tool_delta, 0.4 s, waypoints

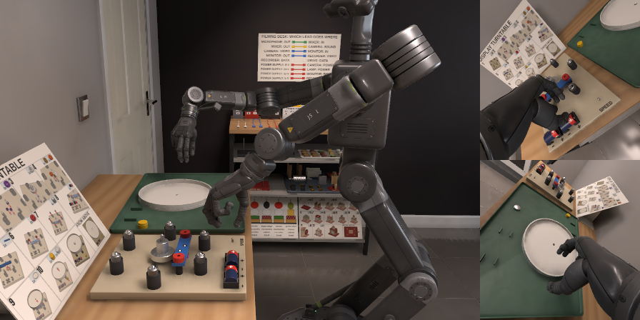R -185 406 1432, 0 100 0, -24 0 -97, 67, tips 15 5 124, 24 85 125, 6 89 125, -10 40 66, -22 39 60. L -25 410 879, 0 100 0, 99 0 -14, 28, tips 15 -26 124, 24 -69 125, 7 -70 125, -10 -40 65, -21 -39 59. Base. Camera 524, 0 28 96, 100 -1 0

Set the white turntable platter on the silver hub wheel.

R500501500500500500468t500517500i500486500m501482500r500500501l500500500 L554460491500501531504t500503501i500500500m500500501r500500502l500499501
